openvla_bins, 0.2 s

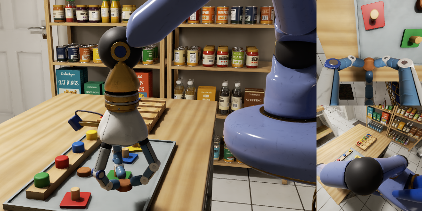R -64 147 652, 0 96 27, 66 -20 72, 25, tips 0 -21 132, 18 10 132, -17 10 132. Base. Camera 384, 0 -96 -27

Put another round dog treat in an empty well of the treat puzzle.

127 121 133 128 128 128 18 128 128 128 128 128 128 128 128 128 128 128 128
